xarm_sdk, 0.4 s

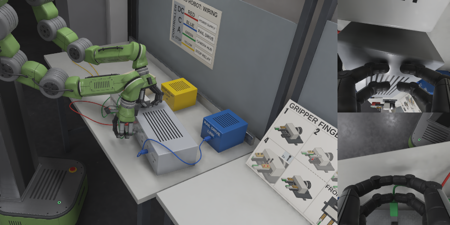R 508 -213 842, -19 -14 -97, -45 89 -4, 0, tips 18 -6 129, 18 4 129, -18 7 131, -18 -8 131. L 632 -86 916, 36 -39 -85, 75 67 1, 16, tips 18 17 127, 18 -15 126, -18 -13 129, -18 13 129. Base. Camera 710 -1269 1726, 0 82 -57, 100 5 7
right.set_servo_cartesian([508.3, -212.8, 841.6, -177.4, -13.3, -153.6])
right.set_gripper_position(0)
right.move_thumb(18.4, -5.8, 129.1)
right.move_index(18.4, 4.0, 129.1)
right.move_middle(-18.4, 7.4, 131.1)
right.move_ring(-18.4, -8.1, 130.9)
left.set_servo_cartesian([632.5, -86.1, 915.8, 179.3, 31.7, 131.5])
left.set_gripper_position(107)
left.move_thumb(18.2, 17.1, 126.7)
left.move_index(18.4, -14.8, 126.0)
left.move_middle(-18.4, -13.3, 128.6)
left.move_ring(-18.4, 13.3, 128.5)
base.move(0.0, 0.0, 0.0)

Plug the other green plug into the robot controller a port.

right.set_servo_cartesian([511.0, -212.3, 844.8, -177.9, -13.9, -153.5])
right.set_gripper_position(1)
right.move_thumb(18.4, 7.3, 118.9)
right.move_index(18.4, -17.0, 112.0)
right.move_middle(-18.4, -17.1, 111.5)
right.move_ring(-18.4, 17.1, 111.3)
left.set_servo_cartesian([629.1, -83.9, 894.8, 180.1, 31.3, 131.9])
left.set_gripper_position(129)
left.move_thumb(18.2, 18.1, 130.7)
left.move_index(18.4, -16.8, 130.0)
left.move_middle(-18.4, -16.3, 129.6)
left.move_ring(-18.4, 17.0, 130.1)
base.move(0.1, -0.1, 0.0)
